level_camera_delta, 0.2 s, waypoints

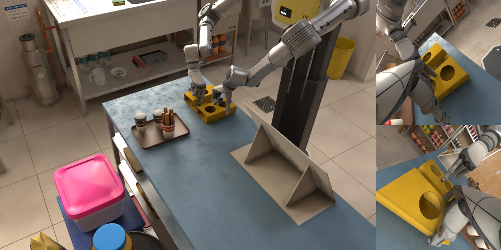R 38 1024 1388, -22 96 -14, 48 -2 -88, 57, tips 10 -1 133, 16 95 137, 7 49 69, -11 47 61. L 162 986 1260, -2 98 -19, 48 -16 -86, 73, tips 9 10 133, 16 -111 134, 7 -47 80, -11 -44 71. Base. Camera 1055, 0 66 75, 100 0 0

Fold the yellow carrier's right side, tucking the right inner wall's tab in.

R502508497499500499486t502539499i502471499m500500499r500500500 L500504500498500499503t500499500i501494497m500500500r500500499 B500500500
